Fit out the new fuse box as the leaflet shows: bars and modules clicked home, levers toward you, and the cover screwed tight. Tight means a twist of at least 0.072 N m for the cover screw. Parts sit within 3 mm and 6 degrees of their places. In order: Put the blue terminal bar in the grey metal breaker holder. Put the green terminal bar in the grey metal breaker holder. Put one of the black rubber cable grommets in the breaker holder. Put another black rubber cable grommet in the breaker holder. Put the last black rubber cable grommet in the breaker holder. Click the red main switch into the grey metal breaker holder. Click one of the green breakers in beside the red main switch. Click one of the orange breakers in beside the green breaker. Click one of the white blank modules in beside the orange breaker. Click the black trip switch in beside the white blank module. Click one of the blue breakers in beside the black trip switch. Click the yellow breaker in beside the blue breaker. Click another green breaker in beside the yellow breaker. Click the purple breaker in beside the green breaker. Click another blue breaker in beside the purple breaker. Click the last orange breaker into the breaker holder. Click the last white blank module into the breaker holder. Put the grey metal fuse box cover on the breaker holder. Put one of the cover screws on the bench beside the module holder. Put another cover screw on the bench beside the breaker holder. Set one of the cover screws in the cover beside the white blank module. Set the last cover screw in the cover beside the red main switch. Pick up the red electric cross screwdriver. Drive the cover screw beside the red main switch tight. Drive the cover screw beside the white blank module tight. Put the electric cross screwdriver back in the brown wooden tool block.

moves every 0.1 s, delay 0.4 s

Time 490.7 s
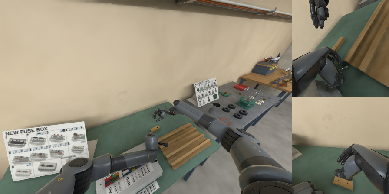C535 R523648389436569468455500589022t517527623i525566624m506566624r487540567e590590303 L513680355502600500501500400006t517469607i525438609m506456575r487460567e443602280 E486534

L500501500
L500503500
L500504500
L500504500
L501503499
L501502499
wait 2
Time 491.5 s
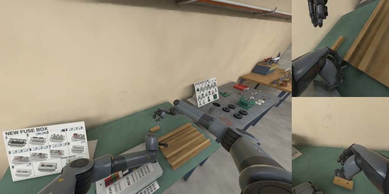C535 R523648389436569468455500589022t517527623i525566624m506566624r487540567e590590303 L513682355502600500501500400006t517469607i525438609m506456575r487460567e444603279 E486534

hold
L501500500
L501501499
L501502499
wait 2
Lt500496500i500505500
L500501500
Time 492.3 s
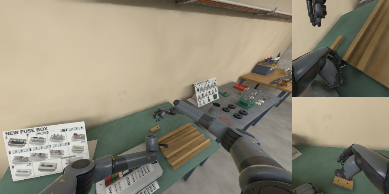C535 R523648389436569468455500589022t517527623i525566624m506566624r487540567e590590303 L514682355502600500501500400005t517469607i525438609m506456575r487460567e445603279 E486534

hold
Lt500497500i500505500
hold
Lt500498500i500504500
Lt500497500i500504500
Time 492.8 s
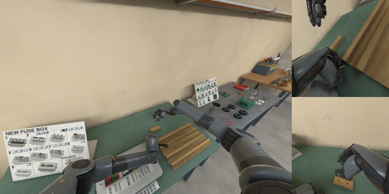C535 R523648389436569468455499589022t517527623i525566624m506566624r487540567e590590303 L514682355502600500501500400000t517465607i525443608m506456575r487460567e445603279 E486534

hold
Lt500497501
Lt500500499i500501499
Lt501498499i500503498m500500497r500500497
hold
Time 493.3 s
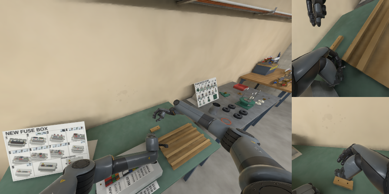C534 R523648389436569468455499589022t517527623i525566624m506566624r487540567e590590303 L514682355502600500501500400000t517462607i524448609m506456575r487460567e445603279 E486534

Lt501497499i500504498m500500497r500500497
Lm500500497r500500497
Lm500500497r500500497
Lm500500497r500500497
hold
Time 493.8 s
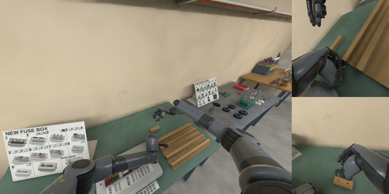C535 R523648389436569468455499589022t517527623i525566624m506566624r487540567e590590303 L514682355502600500501500400000t517462607i524448608m506456572r487460564e445603279 E486534

Lm500500497r500499498
L500500499
L500498499e498496503
L500496500m500500498r500499499e498496504
L500494501
L500494500
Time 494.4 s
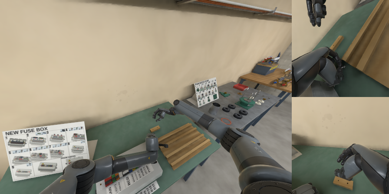C535 R523648389436569468455499589022t517527623i525566624m506566624r487540567e590590303 L514682355502600500501500400000t517462607i524448609m506456567r487459560e445603279 E486534

hold
hold
hold
hold
hold
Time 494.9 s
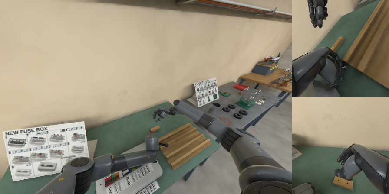C535 R523648389436569468455500589022t517527623i525566624m506566624r487540567e590590303 L514680355502600500501500400000t517462607i524448609m506456565r487458558e444601280 E486534

hold
hold
hold
hold
L500499500
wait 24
Rt500502500i500498500m500498500 L500497500
Rt500501500i500499500m500499500 L500494500
Rt500502500r500500498 L499492501
Rt499500500r500500501 L499490501
Rt500501500i500499500m500499500r500500499 L499489502
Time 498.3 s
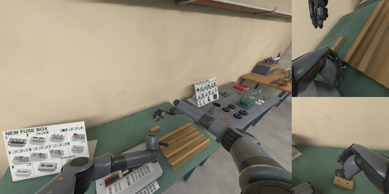C535 R523648389436569468455500589022t517527623i525566624m506566624r487540567e590590303 L514680355502600500501500400000t517462607i524448609m506456565r487458558e443601280 E486534

Rt500501500i500498500m500498500r500500501 L499489503500499499500
Ri500499500m500499500 L495491508500498496500
Rt500502500r500500499 L492493512500496493500
Rt500499500r500500501 L490494516501495491500
Rt500501500i500499500m500499500r500500499 L489494518501494490500
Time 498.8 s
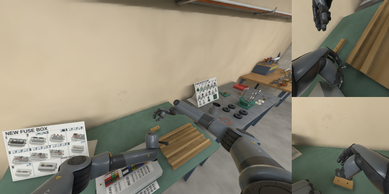C535 R523648389436569468455500589019t517529623i525565624m506564624r487540566e590590303 L514675356502600500501500400000t517462607i524448609m506456565r487458558e441600281 E486534

Rr500500501 L489494518501494490500e492498500
Rt500502500r500500499 L490494517501494490500
Rr500500498 L489494514501494489500
Rt499500500m500501500r500500501 L488496510500494487500
Rt500499500r500500501 L488497504499494486500
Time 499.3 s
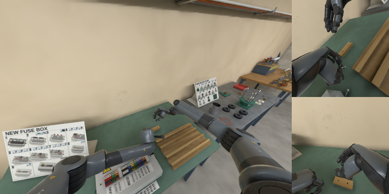C535 R523648389436569468455500589017t517530623i525563624m506563624r487540566e590590303 L510671363516599502510500400000t517462607i524448609m506456565r487458558e437600281 E486534

R499500499 L487498500499494485500
R497500495503499500500 L488499498498495485500
R494500491505498501500 L488499498498495484500
R490499486508497501500e512501490 L488499498498495484500
R488499482510497501500e515501488 L488500497498495485500
